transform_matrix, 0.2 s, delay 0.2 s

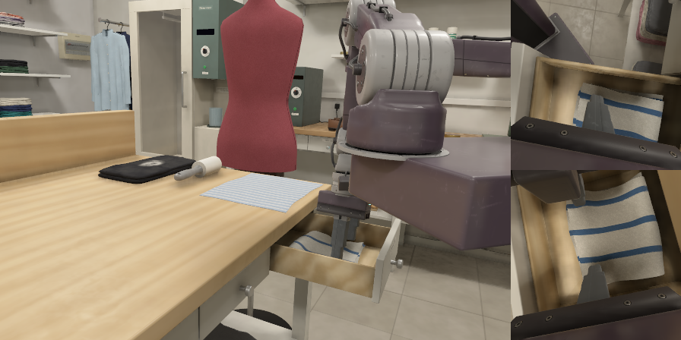R 426 -2 771, -21 21 -95, 71 71 0, 0. L 327 96 771, -14 14 -98, 76 65 -1, 0. Camera -385 535 1154, 93 -31 -22, -31 -95 4
right matrix: -0.673 0.708 -0.215 0.426 0.676 0.707 0.210 -0.002 0.300 -0.004 -0.954 0.771; gripper: 0.000
left matrix: -0.634 0.761 -0.139 0.327 0.748 0.648 0.144 0.096 0.200 -0.012 -0.980 0.771; gripper: 0.000

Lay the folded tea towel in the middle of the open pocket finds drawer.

right matrix: -0.673 0.708 -0.215 0.426 0.676 0.706 0.210 -0.002 0.301 -0.003 -0.954 0.754
left matrix: -0.634 0.761 -0.138 0.327 0.747 0.648 0.145 0.096 0.200 -0.012 -0.980 0.754
